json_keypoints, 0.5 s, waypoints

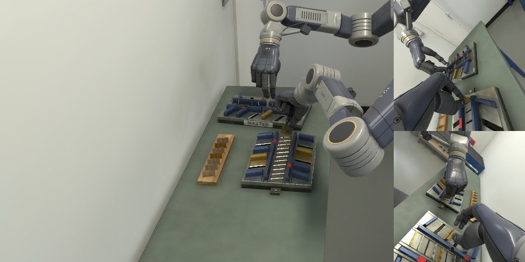R 517 -168 102, 0 0 -100, 9 100 0, 16, tips 15 31 125, 24 62 125, 6 62 125, -10 40 66, -22 39 60. L 454 -40 58, 33 0 -94, -36 93 -13, 0, tips 15 -40 124, 17 -52 126, 6 -45 63, -10 -42 56, -22 -42 51. Base. Camera 305 1344 759, 26 -85 -45, -97 -25 -8
{"right": {"points": [517.4, -168.4, 222.5, 515.6, -186.2, 102.5, 518.6, -150.8, 102.4], "thumb": [14.6, 31.1, 124.6], "index": [23.9, 61.7, 125.1], "middle": [6.0, 61.6, 125.4], "ring": [-10.1, 40.5, 66.0], "little": [-21.5, 38.7, 60.0]}, "left": {"points": [414.1, -39.5, 171.1, 450.1, -30.3, 56.6, 457.3, -48.9, 59.1], "thumb": [14.8, -39.8, 123.9], "index": [16.8, -52.0, 125.5], "middle": [6.2, -45.2, 62.8], "ring": [-10.3, -42.1, 56.4], "little": [-21.8, -41.8, 51.1]}, "base": [0.0, 0.0, 0.000]}

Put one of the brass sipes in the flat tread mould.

{"right": {"points": [517.0, -168.4, 222.6, 515.2, -186.4, 102.6, 518.3, -150.6, 102.6], "thumb": [14.8, 31.2, 124.7], "index": [24.0, 61.5, 125.3], "middle": [6.0, 61.4, 125.7], "little": [-21.3, 38.6, 60.0]}, "left": {"points": [414.5, -40.1, 167.5, 450.2, -30.3, 52.9, 457.8, -48.6, 55.4], "thumb": [17.8, -50.8, 119.9], "index": [18.3, -40.5, 121.0], "middle": [6.2, -45.2, 62.7], "ring": [-10.3, -43.1, 55.4], "little": [-21.3, -41.4, 51.4]}, "base": [-0.1, 0.1, 0.000]}
